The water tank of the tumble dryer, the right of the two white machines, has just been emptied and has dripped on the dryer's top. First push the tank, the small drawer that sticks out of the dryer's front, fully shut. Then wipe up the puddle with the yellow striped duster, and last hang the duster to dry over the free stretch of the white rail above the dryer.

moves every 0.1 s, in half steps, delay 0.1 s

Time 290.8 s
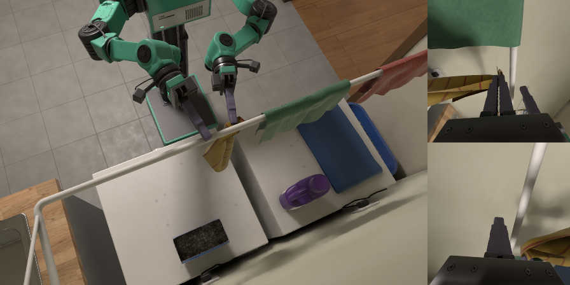C570 R502664315553508416497600508000e417701404 L521683329511497401499400503003e551716445

R434530572501506490509
R443552563508506481500
R458572550514506473506
R469582537516508471500
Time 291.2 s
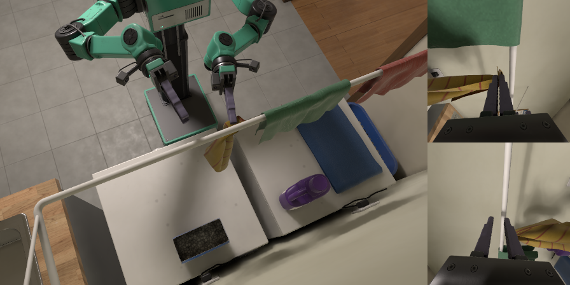C570 R488673329550505414509599511030e400710408 L520683330511497401499400503003e551716445

R474586530515508469507
R476582530515508467500
R479576532515508467503
R487570533515506467500
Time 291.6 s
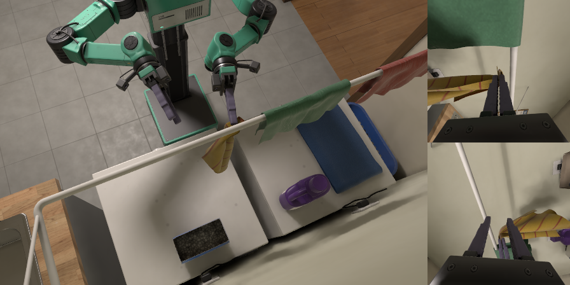C570 R482691335546504411533592521040e391719413 L521683329511497401499400503003e551716445

R495566531515506467500
R504558528515506469500
R512552525515506469500e504512496
R520548524513506467500
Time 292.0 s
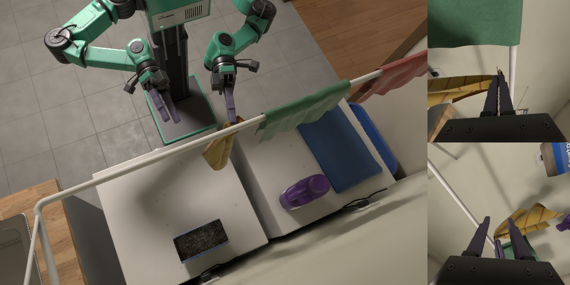C570 R481705341542503409555578528040e389724415 L520683329511497401499400503003e551716445

R524544524513506467500
R526544524515506467500
R524542524515506467500
R526542524513506467500
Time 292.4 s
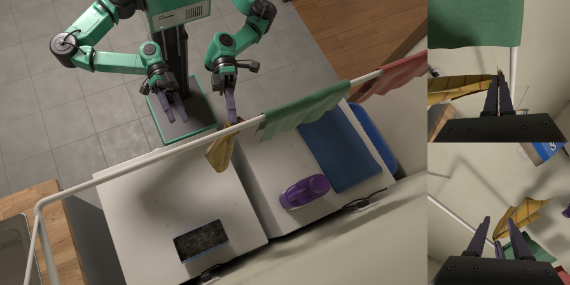C570 R486715345539502408575558533040e393729412 L520683329511497401499400503003e551716445

R528540526513506469500
R536538525511508469500
R544536524511510467500
R556532525509512467500e582536471
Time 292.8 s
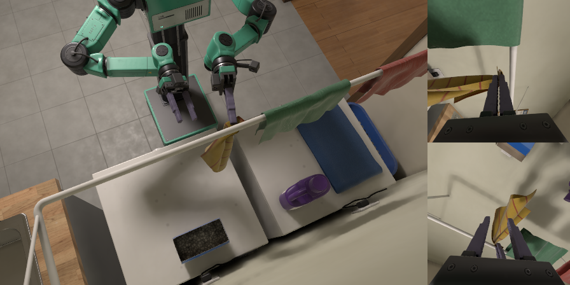C570 R493725350534502406588534533040e403736407 L520683329511497401499400503003e551716445

R568528524507514469500e600538474
R578524526505518469500e619534478
R583520527504518472500
R572512526502516478500
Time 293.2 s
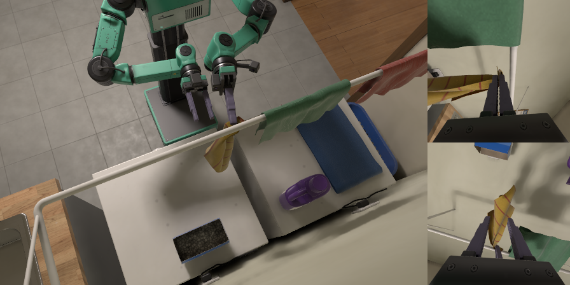C570 R508731355523501403597510523040e427744403 L520683329511497401499400503003e551716445

R554508522503512484500
R527504514501506490500
hold
hold
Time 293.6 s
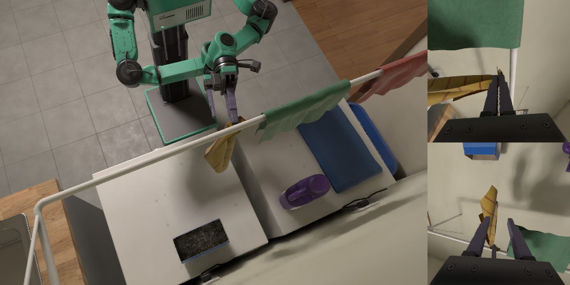C570 R518733358515500401599500515040e438746404 L521683329511497401499400503003e551716445

hold
hold
hold
R502496504
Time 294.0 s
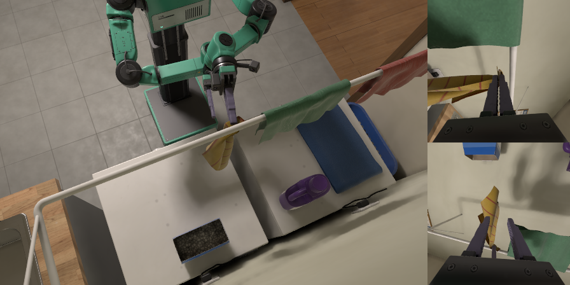C570 R517733358515500401599500515040e438746404 L520683329511497401499400503003e551716445

hold
hold
hold
hold
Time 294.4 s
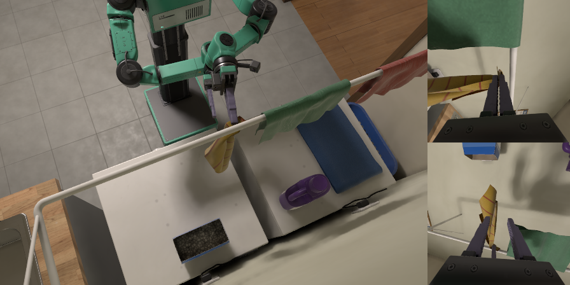C570 R518733358515500401599500515040e438746404 L521683329511497401499400503003e551716445

hold
hold
hold
hold
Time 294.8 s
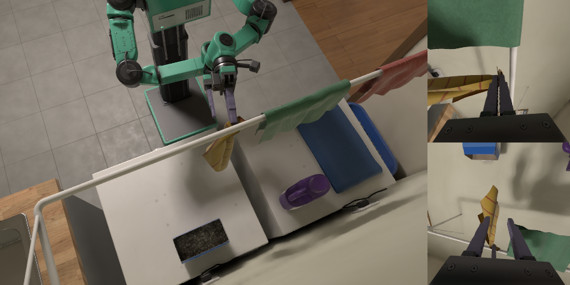C570 R518733358515500401599500515040e438746404 L521683329511497401499400503003e551716445

hold
hold
hold
hold
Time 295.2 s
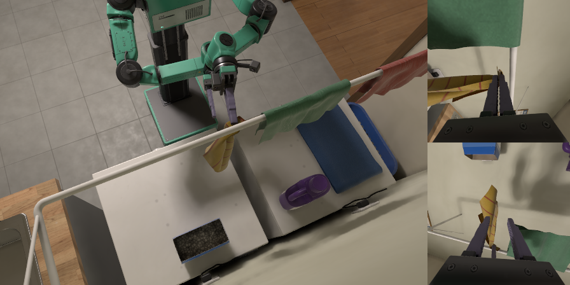C570 R518733358515500401599500515040e438746404 L521683329511497401499400503003e551716445

hold
hold
hold
hold
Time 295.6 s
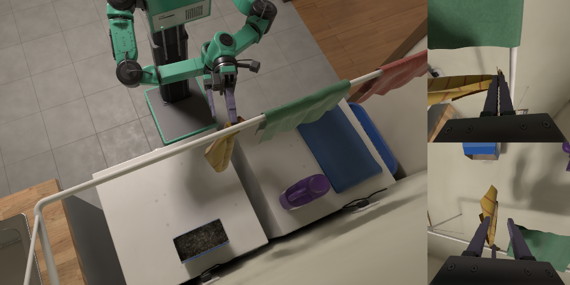C570 R518733358515500401599500515040e438746404 L521683329511497401499400503003e551716445

hold
hold
hold
hold
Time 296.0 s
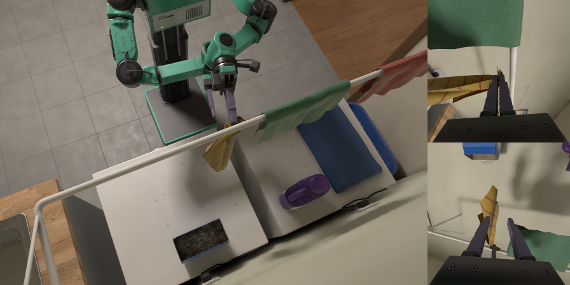C570 R518733358515500401599500515040e438746404 L521683329511497401499400503003e551716445

hold
hold
hold
hold
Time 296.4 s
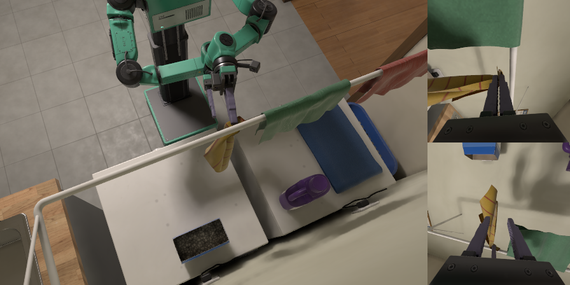C570 R518733358515500401599500515040e438746404 L521683329511497401499400503003e551716445

hold
hold
hold
hold
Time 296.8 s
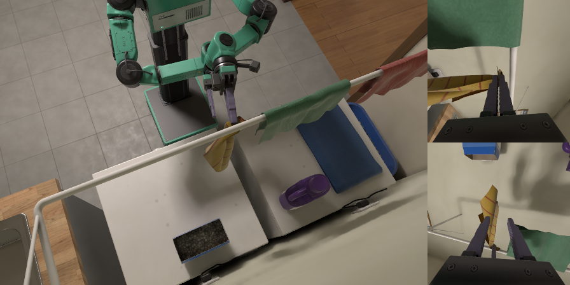C570 R518733358515500401599500515040e438746404 L521683329511497401499400503003e551716445

hold
hold
hold
hold
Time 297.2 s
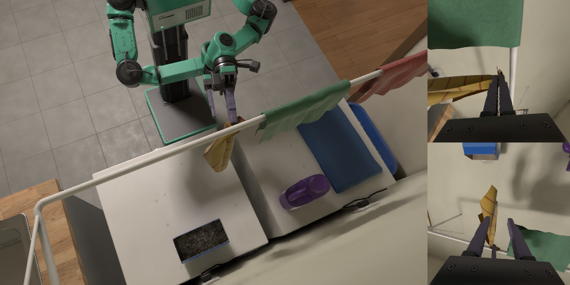C570 R518733358515500401599500515040e438746404 L521683329511497401499400503003e551716445

R507500485496508500492
R515502467492514499488
R517502460490514499500
R513502461492510501500e524490502
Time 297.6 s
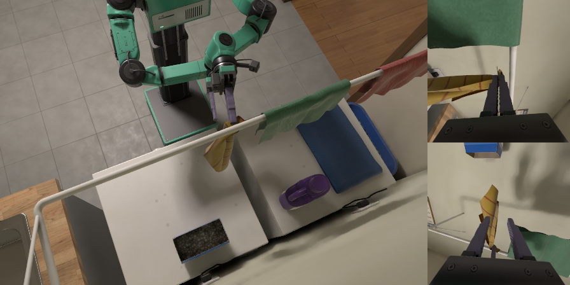C570 R520733353509496400600500509028e444745405 L520683329511497401499400503003e551716445

R507500461e510486497
R501496466 L496498504
R498496470
R498494474
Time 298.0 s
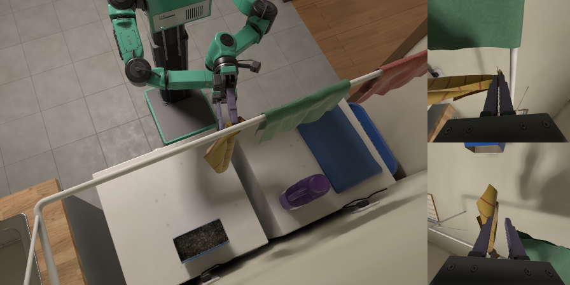C570 R522733344505493400600500505028e446743405 L521683329511497401499400503003e551716445

R498496478
R500496478
R502496478
R500496482
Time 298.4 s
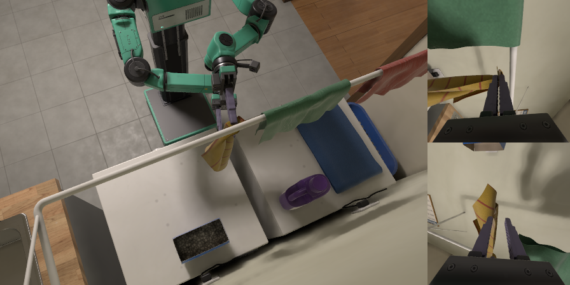C570 R521733338505493400600500505028e446742404 L521683329511497401499400503003e551716445

R499498492
R498498500
hold
hold
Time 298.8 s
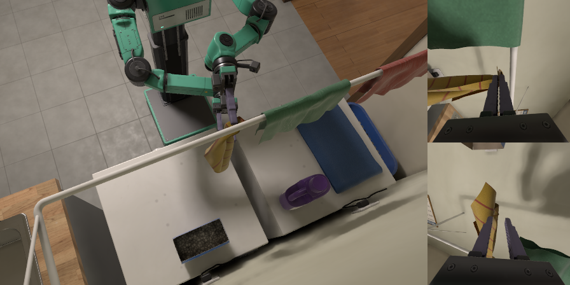C570 R522733336506494400600500506028e446742404 L520683329511497401499400503003e551716445

hold
hold
hold
hold
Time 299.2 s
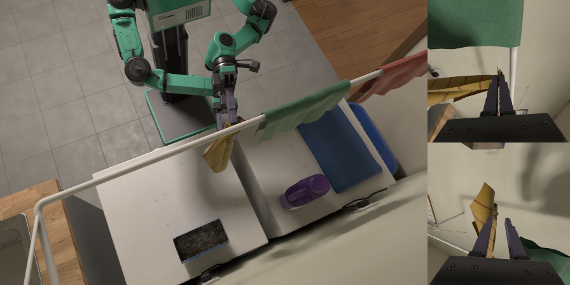C570 R522733336506494400600500506028e446742404 L521683329511497401499400503003e551716445

hold
hold
hold
hold
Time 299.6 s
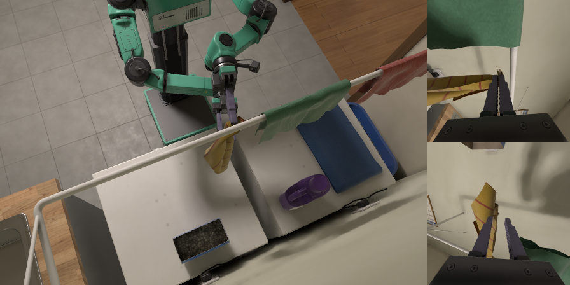C570 R522733336506494400600500506028e446742404 L521683329511497401499400503003e551716445

hold
hold
hold
hold
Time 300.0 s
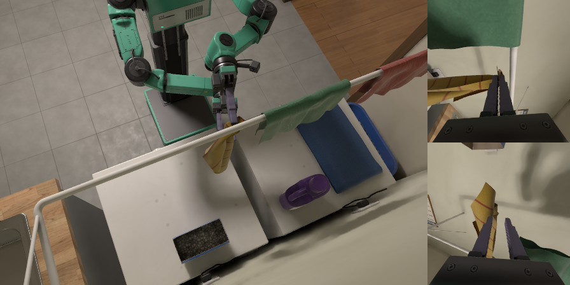C570 R522733336506494400600500506028e446742404 L521683329511497401499400503003e551716445

hold
hold
R494498502
R492498505
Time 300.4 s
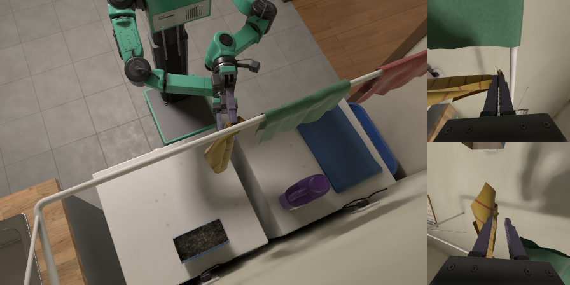C570 R522733336506494400600500506028e446742404 L521683329511497401499400503003e551716445

R490498505
R492498503
R494498502
hold
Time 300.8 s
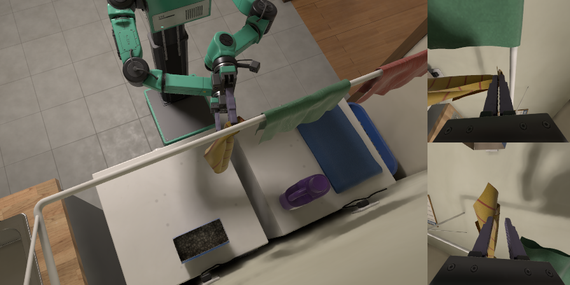C570 R520733336506494400600500506028e444742404 L520683329511497401499400503003e551716445

hold
hold
hold
hold
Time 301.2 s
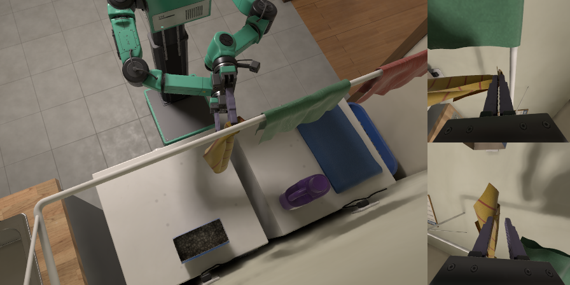C570 R520733336506494400600500506028e444742404 L521683329511497401499400503003e551716445

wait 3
R500498504
R501498512
R500500522
R500500526
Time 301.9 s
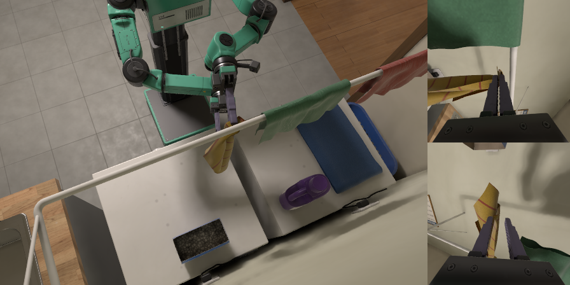C570 R520733337506494400600500506028e444743404 L521683329511497401499400503003e551716445

R498500522
R500498520
R499498516
R499498510
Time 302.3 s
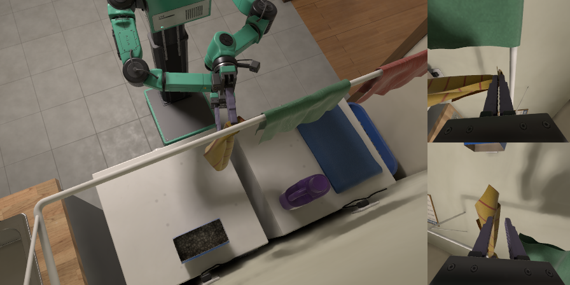C570 R520733342506494400600500506028e444744405 L520683329511497401499400503003e551716445

hold
hold
hold
hold
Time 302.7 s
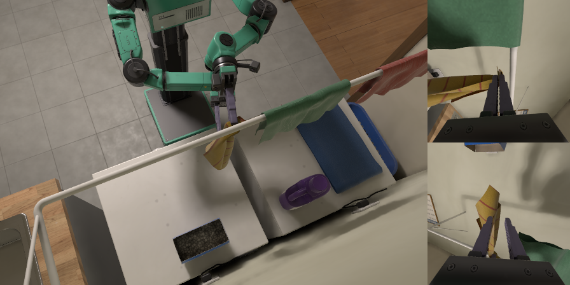C570 R520733342506494400600500506028e444744405 L521683329511497401499400503003e551716445

R498498504
hold
hold
R498500502
Re502494498
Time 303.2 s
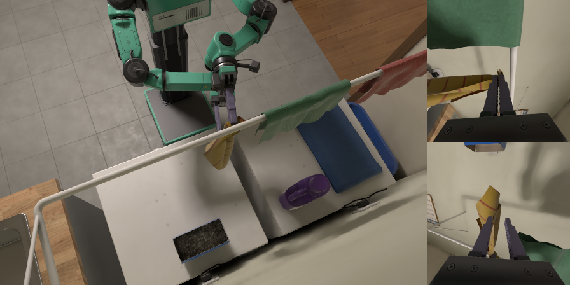C570 R520733342506494400600500506028e444744405 L521683329511497401499400503003e551716445

R498498502
hold
hold
hold
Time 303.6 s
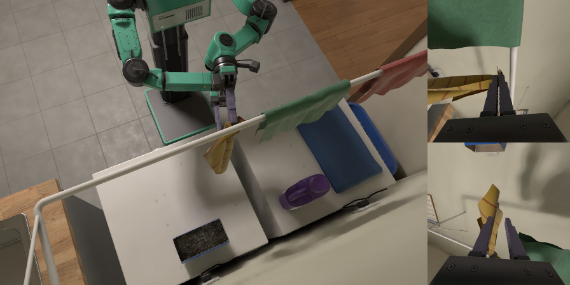C570 R520733342506494400600500506028e444743404 L521683329511497401499400503003e551716445

hold
hold
hold
hold
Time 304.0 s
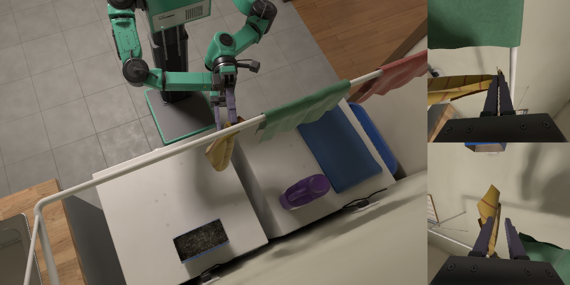C570 R520733342506494400600500506028e444743404 L521683329511497401499400503003e551716445

hold
hold
hold
hold
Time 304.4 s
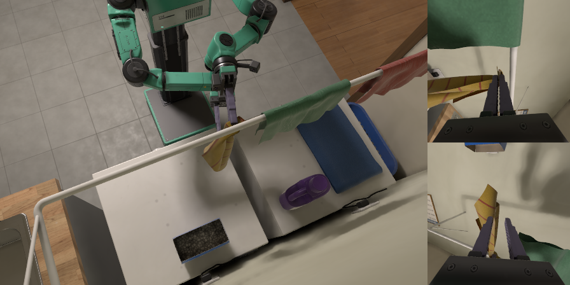C570 R520733342506494400600500506028e444743404 L521683329511497401499400503003e551716445

hold
hold
hold
hold
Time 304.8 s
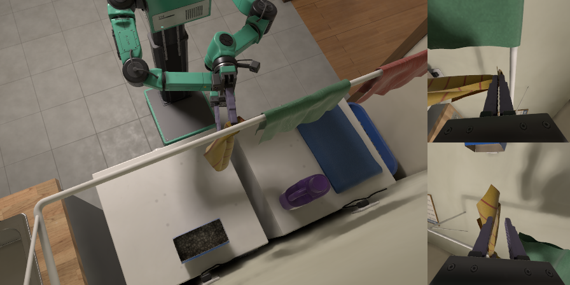C570 R520733342506494400600500506028e444743404 L521683329511497401499400503003e551716445

hold
hold
hold
hold
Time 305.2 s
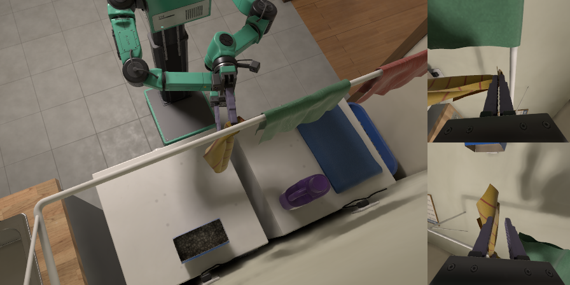C570 R520733342506494400600500506028e444743404 L521683329511497401499400503003e551716445

hold
hold
hold
hold
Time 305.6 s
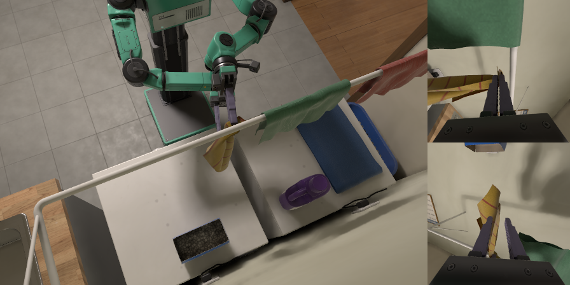C570 R520733342506494400600500506028e444743404 L521683329511497401499400503003e551716445

R500498494
R501498486
R500498482
R500498482
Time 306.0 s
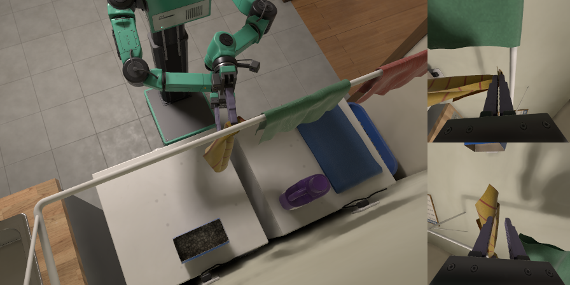C570 R520733340505493400600500505028e444743404 L521683329511497401499400503003e551716445

R501498486
R499498490
hold
hold
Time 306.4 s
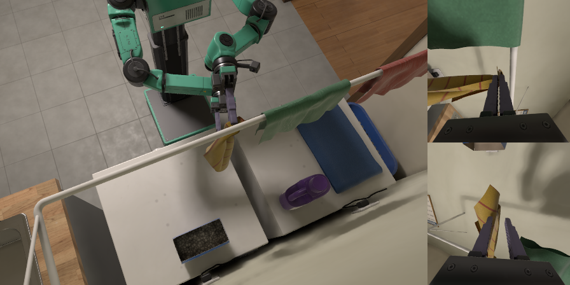C570 R520733336505494400600500505028e445742404 L521683329511497401499400503003e551716445

hold
hold
hold
hold
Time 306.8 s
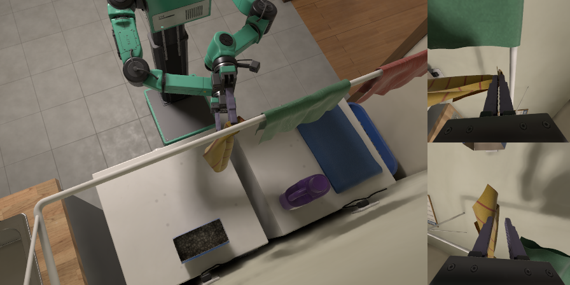C570 R520733337506494400600500506028e445742404 L521683329511497401499400503003e551716445

hold
hold
hold
hold
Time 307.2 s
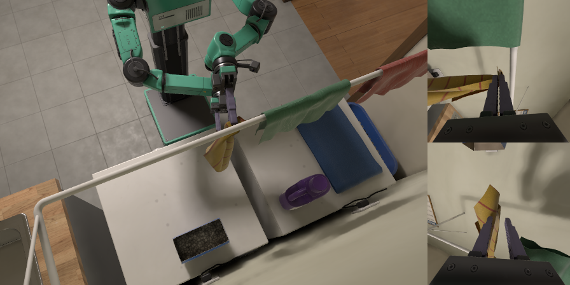C570 R520733336506494400600500506028e445742404 L521683329511497401499400503003e551716445

hold
hold
hold
hold
hold
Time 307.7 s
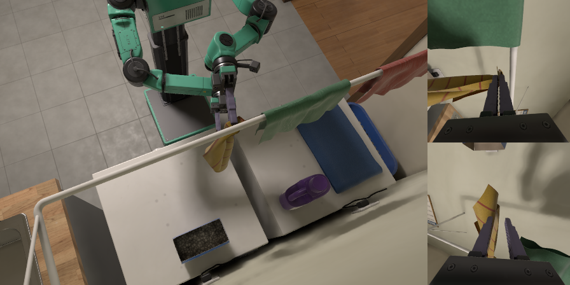C570 R520733336506494400600500506028e445742404 L521683329511497401499400503003e551716445

hold
R500502502500502500472
R500504500
hold
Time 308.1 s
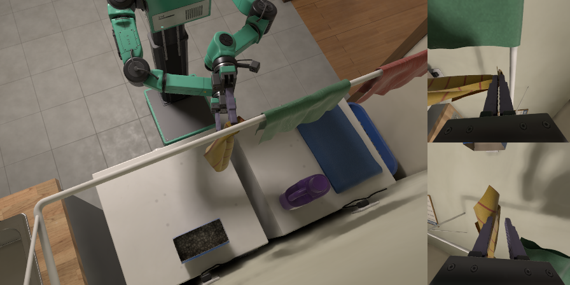C570 R520734336505494400600500505002e445743404 L521683329511497401499400503003e551716445

hold
R498498504
hold
hold
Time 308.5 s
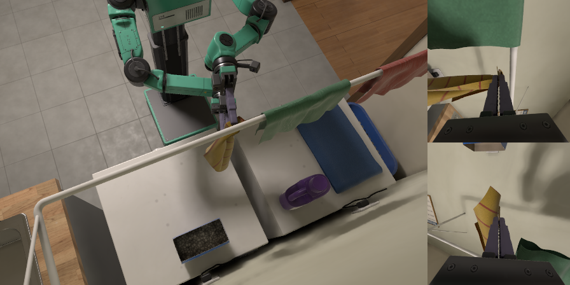C570 R521734336505494400600500505002e445743404 L521683329511497401499400503003e551716445

hold
hold
hold
hold
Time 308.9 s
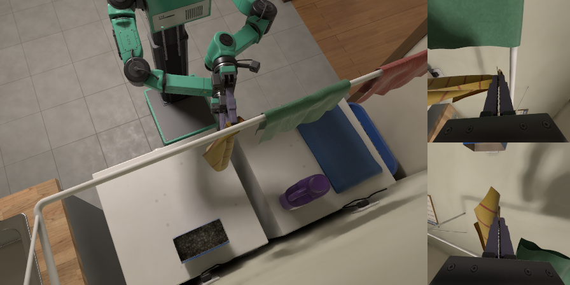C570 R521734336505494400600500505002e445743404 L521683329511497401499400503003e551716445

hold
hold
hold
hold
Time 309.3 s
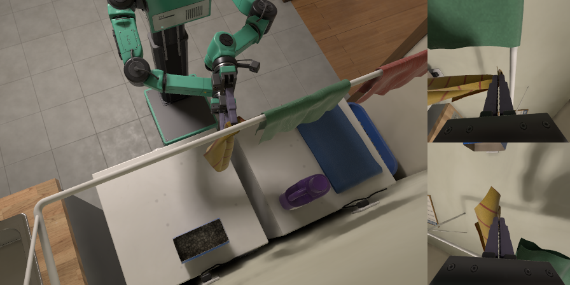C570 R521734336505494400600500505002e445743404 L521683329511497401499400503003e551716445

hold
hold
hold
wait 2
R488486523498494502500 L499494510
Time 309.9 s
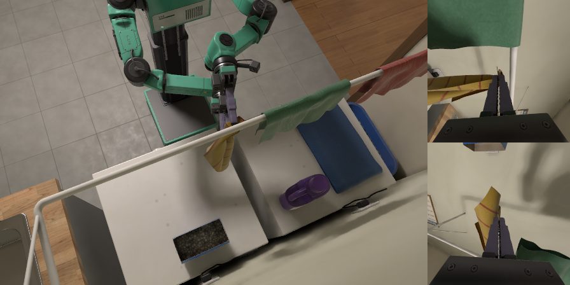C570 R521734336505494400600500505002e445743404 L521683329511497401499400503003e551716445

R478476544499490506500 L499488516
R468470553501488508500e449490488 L496484522
R466468553501488508500 L496484522
R464466549499488512500 L500486522
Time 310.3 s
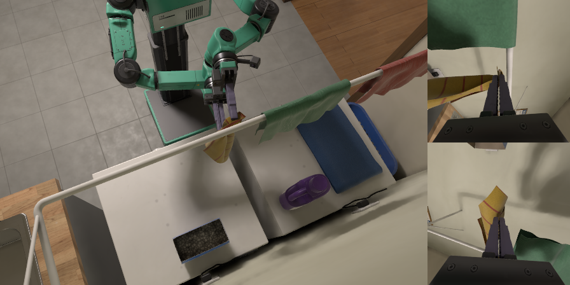C570 R515728346514494401599505514002e434742402 L520681333511497401499400503003e553715446

R461468541498488518500 L500486522
R460472523498488522500 L502488522
R460474507496488526500 L502490522
R460476499496488528500 L500492522502500500500
